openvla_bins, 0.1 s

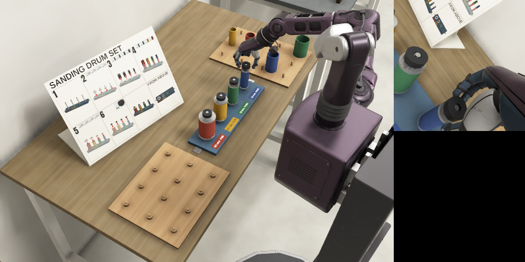R 178 -237 1536, 1 67 74, -97 -18 18, 38, tips 13 14 105, 20 65 105, 5 65 105, -8 34 55, -18 32 50. Base. Camera 1107, 0 -67 -74

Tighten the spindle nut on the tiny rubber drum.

128 128 128 128 106 104 121 128 128 128 128 128 128 128 128 128 128 128 128 128 128 128 128 128 128
